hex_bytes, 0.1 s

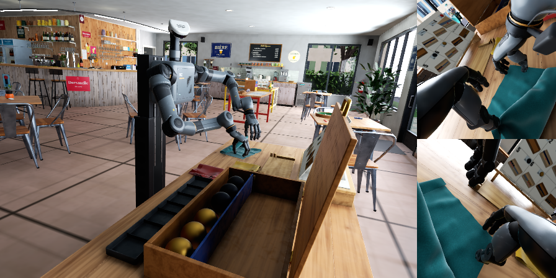R 213 468 1479, 0 100 0, 90 0 -43, 45, tips 16 16 123, 26 77 125, 6 77 124, -15 78 121. L 278 393 1592, 0 100 0, -34 0 94, 69, tips 17 -4 123, 28 -90 124, 6 -90 124, -16 -90 121. Base. Camera 495, 1 26 97, 100 -6 0

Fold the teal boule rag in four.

7FD80182A8008008008618008008008008008008008008008008008008057FD8007FC7FA83A463800800800800800800800800800800800800800800800
